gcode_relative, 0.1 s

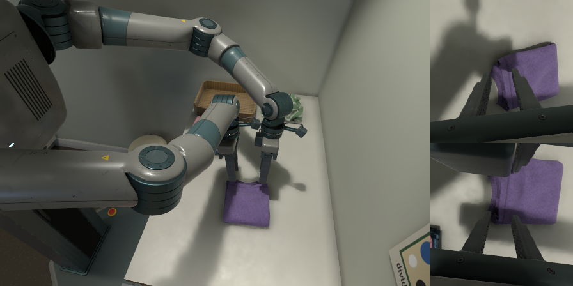R 586 176 73, 17 -16 -97, -2 -99 15, 40. L 687 188 73, 0 -22 -97, 0 -97 22, 40. Base. Camera 624 -321 772, -13 66 -74, 98 19 -1

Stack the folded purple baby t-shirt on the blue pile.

T1 G91 G1 X-0.3 Y-2.4 Z-0.1
T2 G91 G1 X-0.5 Y-1.7 Z-0.2
M100 (base) 0.1 0.7 0.0
